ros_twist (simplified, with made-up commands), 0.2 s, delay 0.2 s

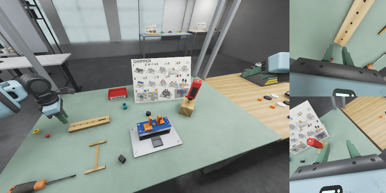R 522 -422 313, 71 -11 -70, -15 -99 0, 54. L 495 407 83, -1 0 -100, -85 -53 0, 29. Base. Head 0 40. Camera 190 0 487, 77 0 -64, 0 -100 0

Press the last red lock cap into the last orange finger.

right_twist: {linear: {x: 0.000, y: 0.000, z: 0.000}, angular: {x: 0.00, y: 0.00, z: 0.00}}
right_gripper: {position: 0.054}
left_twist: {linear: {x: 0.000, y: 0.000, z: 0.000}, angular: {x: 0.00, y: 0.00, z: 0.00}}
left_gripper: {position: 0.029}
cmd_vel: {linear: {x: -0.012, y: -0.017}, angular: {z: 0.07}}
head: {pan: 0.00, tilt: 0.00}
